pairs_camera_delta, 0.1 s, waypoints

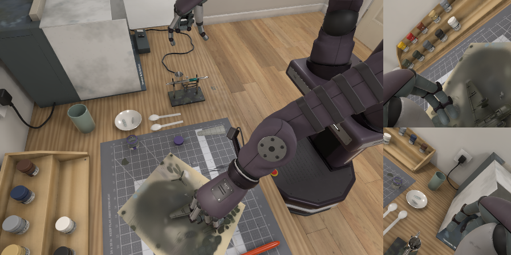R -6 -285 710, -2 60 80, -96 21 -18, 64, tips 15 -13 139, 15 97 141, 6 35 80, -9 32 71, -22 32 63. L 50 204 545, 3 67 74, 90 -34 28, 27, tips 15 -21 140, 24 -62 140, 6 -63 141, -9 -32 70, -22 -32 63. Camera 634, 2 -60 -80

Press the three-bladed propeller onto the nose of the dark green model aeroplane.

R: position x=-15 y=+105 z=-57 rotation rx=-0.1 ry=-6.3 rz=-7.5 grip=-24 thumb thumb_x=+0 thumb_y=+14 thumb_z=-3 index index_x=+0 index_y=-25 index_z=-18 middle middle_x=+0 middle_y=+0 middle_z=+0 ring ring_x=+0 ring_y=+0 ring_z=+0 little little_x=+0 little_y=+0 little_z=+0 | L: position x=-3 y=+28 z=+35 rotation rx=+0.0 ry=+0.8 rz=+0.9 grip=-1 thumb thumb_x=+0 thumb_y=-1 thumb_z=-1 index index_x=+0 index_y=+0 index_z=+0 middle middle_x=+1 middle_y=+0 middle_z=+0 ring ring_x=+0 ring_y=+0 ring_z=+0 little little_x=+0 little_y=+0 little_z=+0
